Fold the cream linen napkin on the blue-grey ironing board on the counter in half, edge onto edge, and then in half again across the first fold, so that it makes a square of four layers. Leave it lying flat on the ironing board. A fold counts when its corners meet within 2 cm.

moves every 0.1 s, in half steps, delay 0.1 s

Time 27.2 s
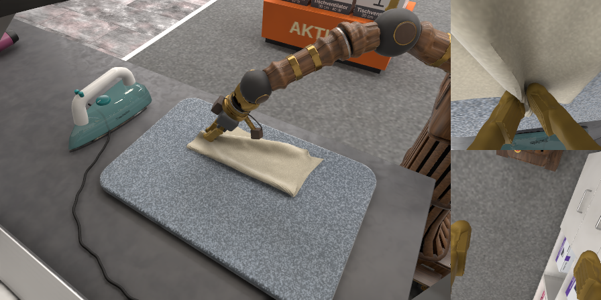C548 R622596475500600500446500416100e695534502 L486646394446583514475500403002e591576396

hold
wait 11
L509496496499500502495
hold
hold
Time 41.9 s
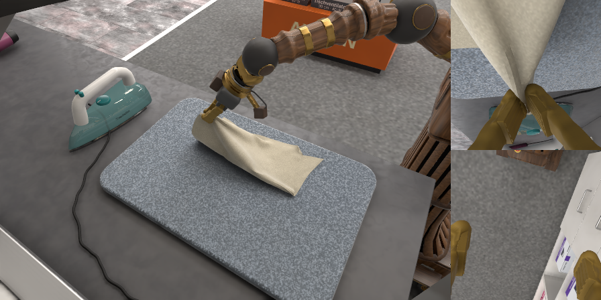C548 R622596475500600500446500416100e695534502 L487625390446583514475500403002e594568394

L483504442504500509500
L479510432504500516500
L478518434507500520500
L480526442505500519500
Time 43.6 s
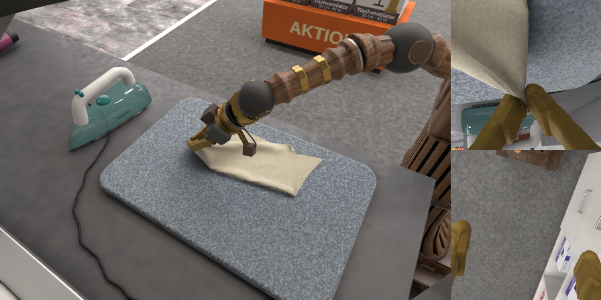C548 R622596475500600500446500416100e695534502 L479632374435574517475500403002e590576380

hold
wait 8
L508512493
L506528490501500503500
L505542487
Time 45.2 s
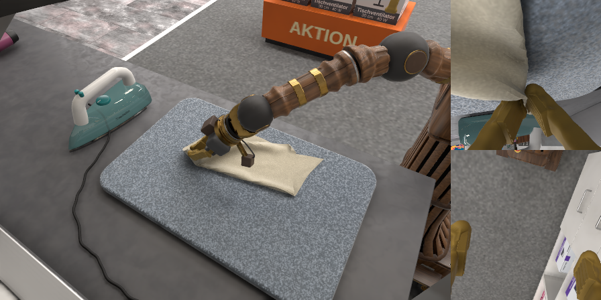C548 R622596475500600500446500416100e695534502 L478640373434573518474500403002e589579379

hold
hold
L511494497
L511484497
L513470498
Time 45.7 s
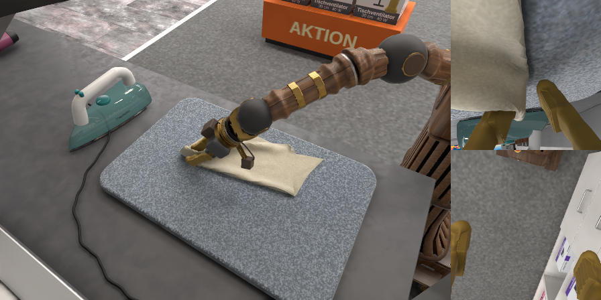C548 R622596475500600500446500416100e695534502 L478641372434573517475500403024e588580378

L513454501
L515448506
L518460517499500497500
L521478528498500492500
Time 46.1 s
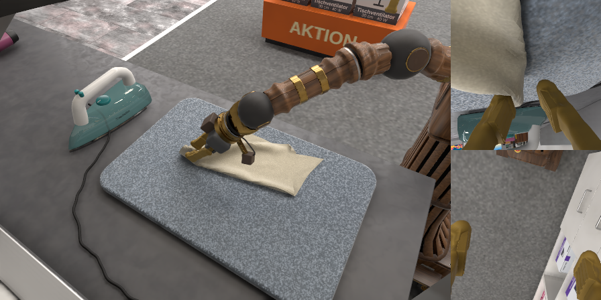C548 R622596475500600500446500416100e695534502 L478636373434573517475500403024e589578379

L520492525
hold
hold
hold
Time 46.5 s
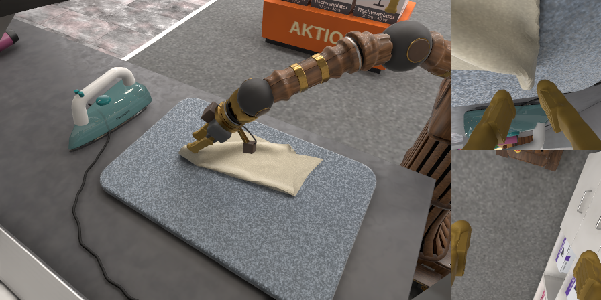C548 R622596475500600500446500416100e695534502 L479633377437576516475500403024e590576382

hold
hold
L509498496500500500516
L505500487501500503500
L503504479501500505500
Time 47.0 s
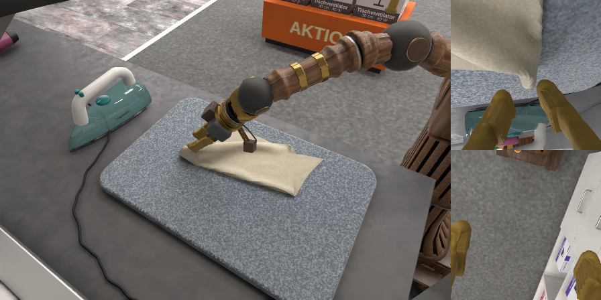C548 R622596475500600500446500416100e695534502 L479633377437576516475500403024e590576382

L502518480
L505532487e480562502
L508540493
L511540497
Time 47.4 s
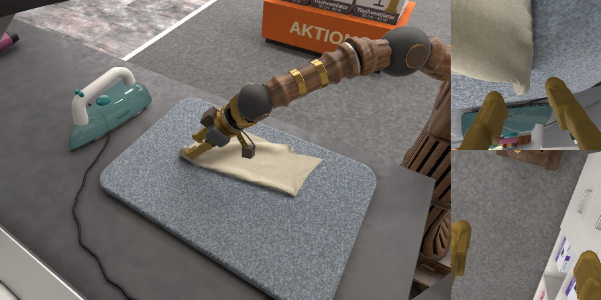C548 R622596475500600500446500416100e695534502 L478636375436575517475500403040e589578380

L512530500
L512518500499500502488
L512508503
L512502507500500500479
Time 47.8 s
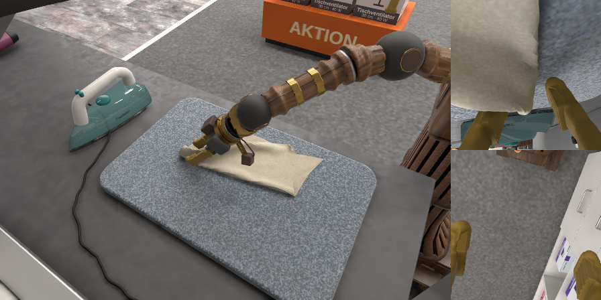C548 R622596475500600500446500416100e695533502 L478641375435575517475500403037e588580381

L511500509
L511500509502500501493
L510500506
hold
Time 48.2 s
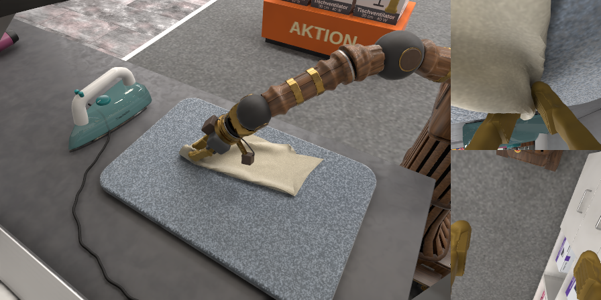C548 R622596475500600500446500416100e695533502 L478642376436575517475500403010e588580382

hold
hold
L510498499500500500495
L510498499500500500495
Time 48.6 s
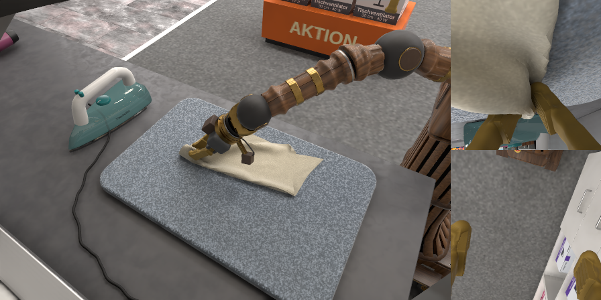C548 R622596475500600500446500416100e695533502 L478643377435574517474500403011e588580382

hold
L511496497
hold
L511496497499498502495
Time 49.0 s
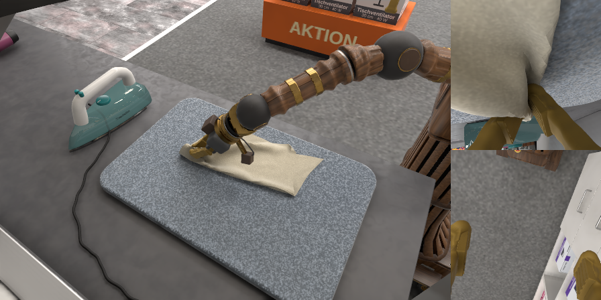C548 R622596475500600500446500416100e695533502 L478643377436575517474500403002e588581382

hold
hold
hold
hold
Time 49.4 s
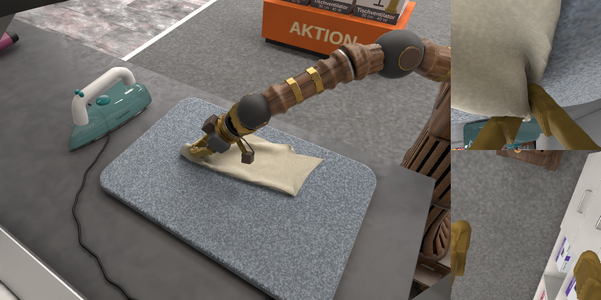C548 R622596475500600500446500416100e695533502 L478643377435574517475500403001e588580382

L513492505
L520482521
L529474542504500500500
L539470564510500499500
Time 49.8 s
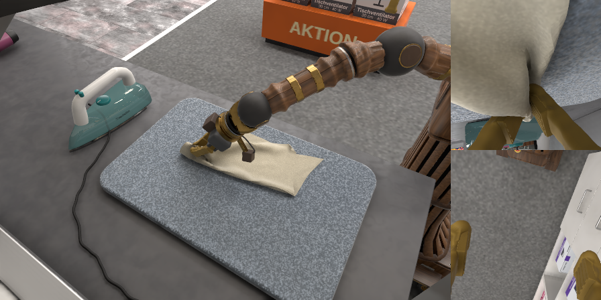C548 R622596475500600500446500416100e695533502 L479642379435574517475500403001e589579383

L548472581516500496500
L552476590522500494500
L553472588527500493500e512482539
L549468579530500492500e508488530
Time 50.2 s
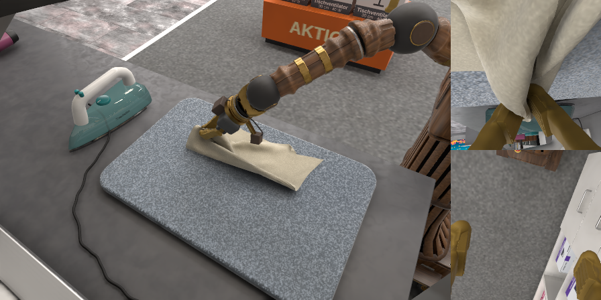C548 R622596475500600500446500416100e695533502 L485638391437574523475508404001e592570388

L541460561529500494500e503496523
L530456540525500493500
L521460524
hold
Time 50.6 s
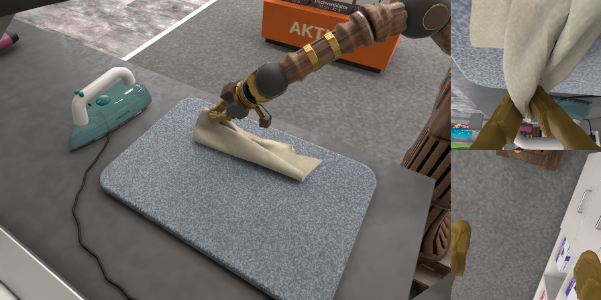C548 R622596475500600500446500416100e695534502 L490632401439572533476523406001e596563389

hold
L505494499503500499500
hold
hold
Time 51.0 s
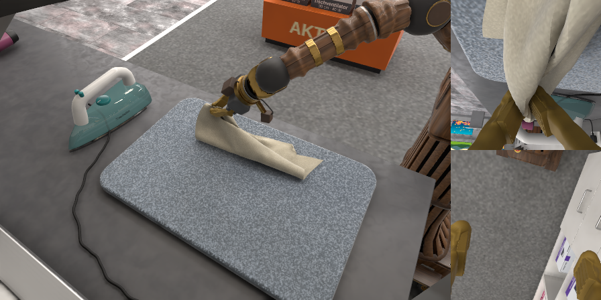C548 R622596475500600500446500416100e695534502 L491630402440572535476526406001e597561390

hold
hold
hold
hold
hold
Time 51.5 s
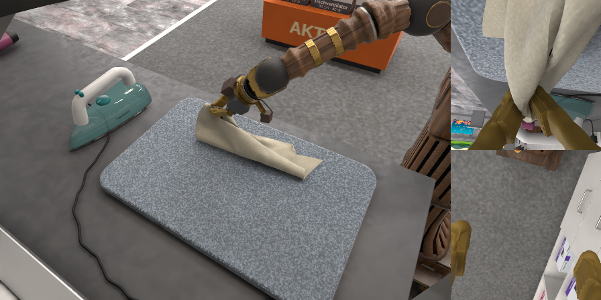C548 R622596475500600500446500416100e695534502 L491630402440572535476526407001e597561389

hold
hold
hold
hold
hold
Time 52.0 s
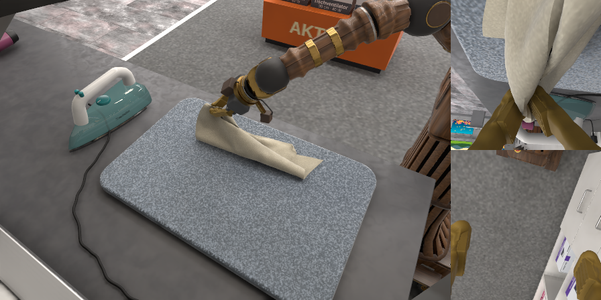C548 R622596475500600500446500416100e695534502 L491630402440572536476526407001e597561389

hold
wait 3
L506498497
hold
hold
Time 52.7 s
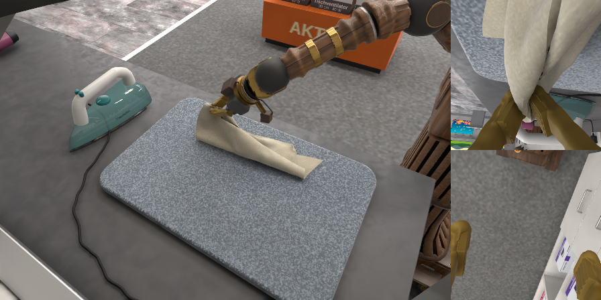C548 R622596475500600500446500416100e695534502 L491630402440572536476526407001e597561389

hold
hold
hold
hold
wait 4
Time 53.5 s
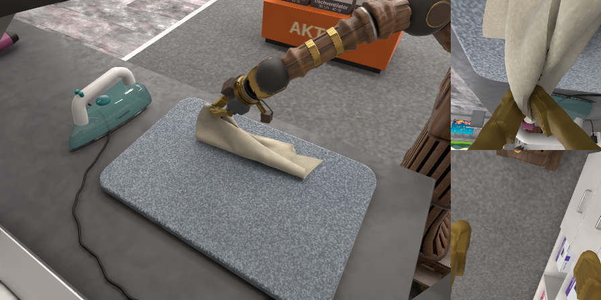C548 R622596475500600500446500416100e695534502 L491630402440572535476526407001e597561389

hold
hold
hold
hold
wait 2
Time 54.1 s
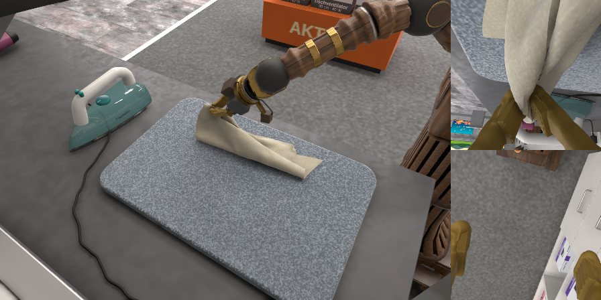C548 R622596475500600500446500416100e695534502 L491630402440572536476526407001e597561389

hold
hold
hold
hold
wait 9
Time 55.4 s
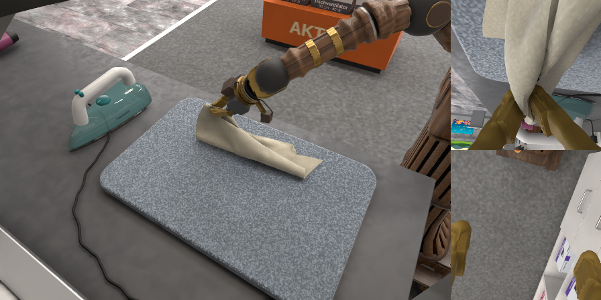C548 R622596475500600500446500416100e695534502 L491630402440572536476526407001e597561389

hold
hold
hold
hold
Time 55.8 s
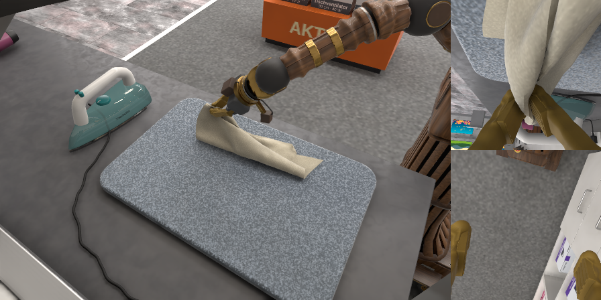C548 R622596475500600500446500416100e695534502 L491630402440572536476526407001e597561389

hold
hold
hold
hold
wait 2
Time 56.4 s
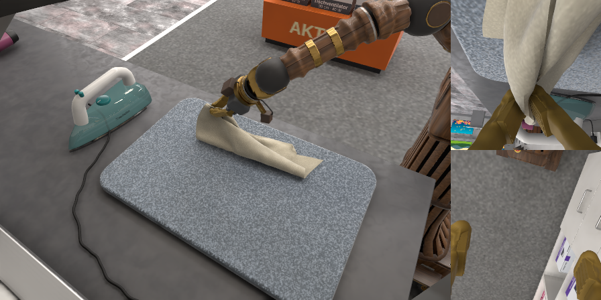C548 R622596475500600500446500416100e695534502 L491630402440572536476526407001e597561389

hold
hold
hold
hold
hold
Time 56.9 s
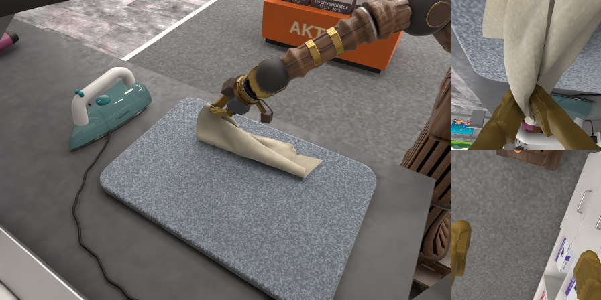C548 R622596475500600500446500416100e695534502 L491630402440572535476526407001e597561389

hold
hold
hold
hold
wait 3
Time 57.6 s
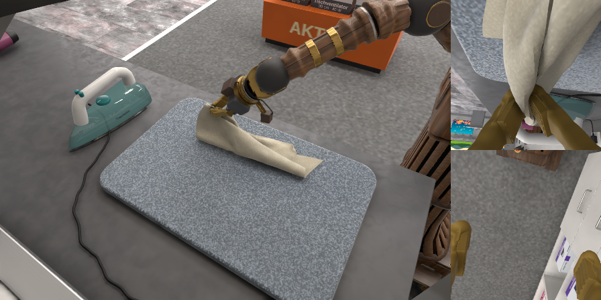C548 R622596475500600500446500416100e695534502 L491630402440572536476526407001e597561389

hold
hold
hold
hold
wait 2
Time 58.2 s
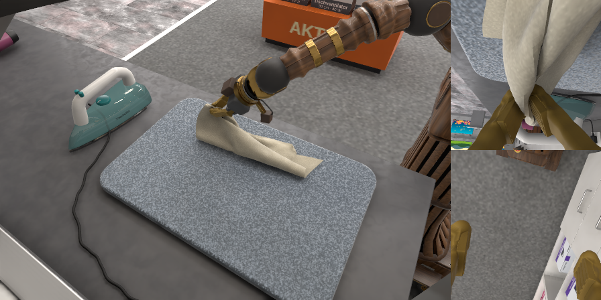C548 R622596475500600500446500416100e695534502 L491630402440572535476526407001e597561389

hold
hold
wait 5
L507502495508500498500
L509506492516500493500
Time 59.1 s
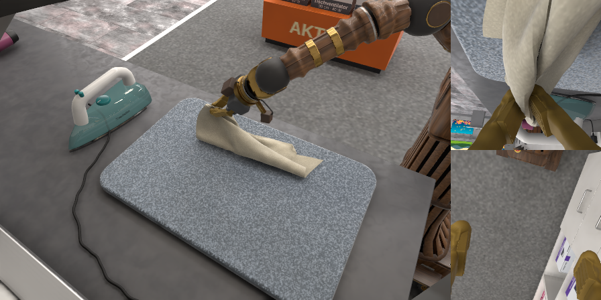C548 R622596475500600500446500416100e695534502 L491630402440572536476526407001e597561389

L511510488526500487500
L513514485531500483500
L514516483536500482500
L513518485537502480500
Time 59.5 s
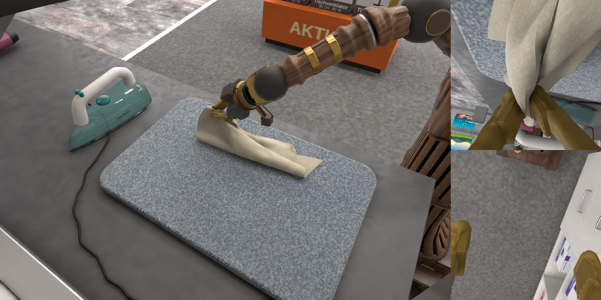C548 R622596475500600500446500416100e695534502 L492632401444571543477537410001e596564385

L513516485539502481500
L515514486537502480500
L515514486533500482500
L514510487529500487500
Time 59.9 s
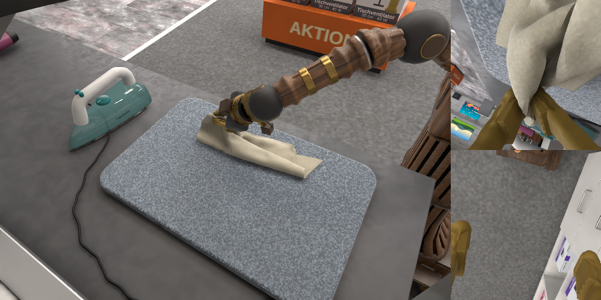C548 R622596475500600500446500416100e695534502 L493635399452567557482556419001e593570377

L512506491519500490500
hold
hold
hold
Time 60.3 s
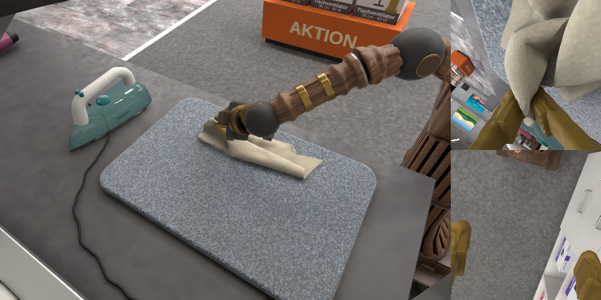C548 R622596475500600500446500416100e695534502 L494636398456562565486566427001e591575373

hold
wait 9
L508498498506494494500
L508500498511486488500
L509502496518478481500
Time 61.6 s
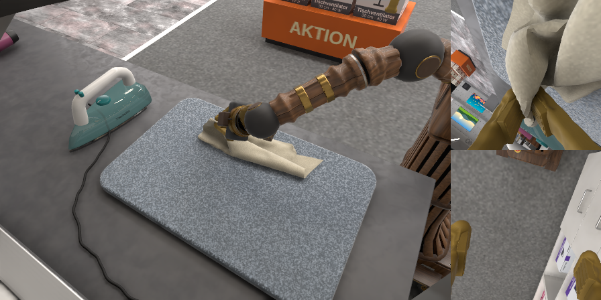C548 R622596475500600500446500416100e695534502 L494636398457562565486567427001e591575373

L509504496523474476500
L509504496525472473500
L509506496526470471500
L507506495526470471500
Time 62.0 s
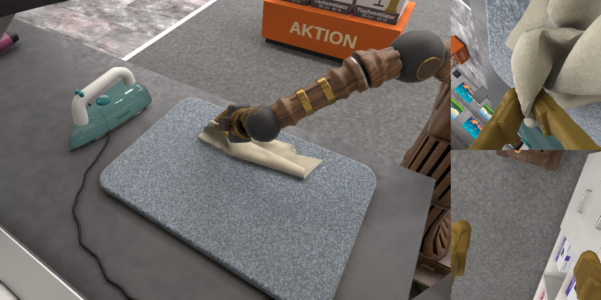C548 R622596475500600500446500416100e695534502 L494637397456560567503575434001e591575372

L507506495526470471500
L507504495524474475500e486538517
L509504496519478479500e485536519
L508502498512484486500e484534520
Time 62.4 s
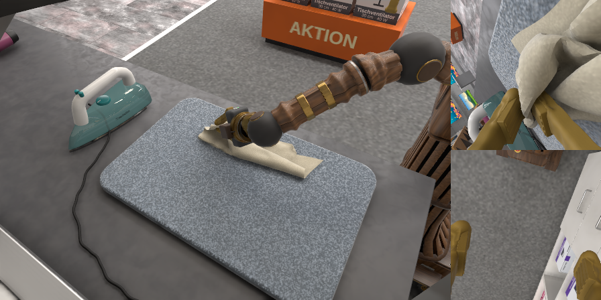C548 R622596475500600500446500416100e695534502 L494639397454558568524581447001e591576371

hold
L505498499504496498500
hold
hold
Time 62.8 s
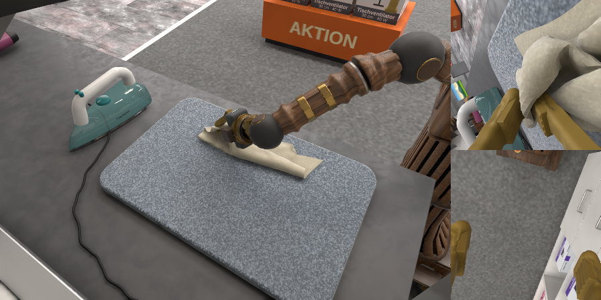C548 R622596475500600500446500416100e695534502 L494639397453557568533582454001e591576372

hold
L508496498
hold
hold
hold
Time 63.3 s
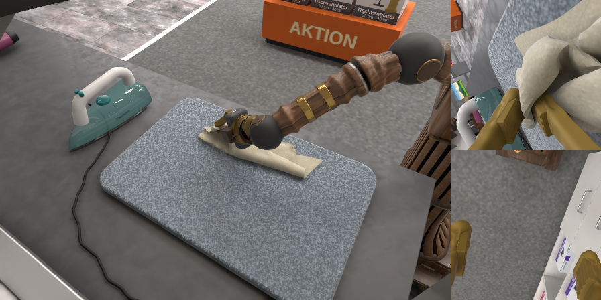C548 R622596475500600500446500416100e695534502 L494639397454556568533583454001e591576371

hold
hold
hold
hold
